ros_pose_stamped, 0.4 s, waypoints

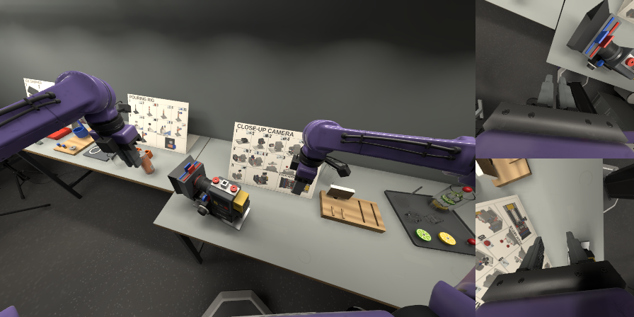R 442 -223 1087, 0 1 -100, -90 43 0, 45. L 479 300 1186, 0 0 -100, -18 -98 0, 12. Base. Camera 131 -3 1537, 70 -3 -71, -4 -100 0
right_pose: {position: {x: 0.4418, y: -0.2232, z: 1.0870}, orientation: {x: -0.532, y: 0.847, z: 0.002, w: 0.004}}
right_gripper: {position: 0.0455}
left_pose: {position: {x: 0.4792, y: 0.3001, z: 1.1855}, orientation: {x: 0.996, y: -0.088, z: 0.001, w: 0.001}}
left_gripper: {position: 0.0124}
base: {forward: 0.0000, left: 0.0000, turn_left: 0.000}

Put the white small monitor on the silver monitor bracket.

right_pose: {position: {x: 0.4722, y: -0.3966, z: 1.0603}, orientation: {x: -0.563, y: 0.826, z: -0.003, w: 0.000}}
left_pose: {position: {x: 0.4792, y: 0.2997, z: 1.1854}, orientation: {x: 0.996, y: -0.088, z: 0.001, w: 0.001}}
base: {forward: -0.0001, left: 0.0000, turn_left: 0.000}
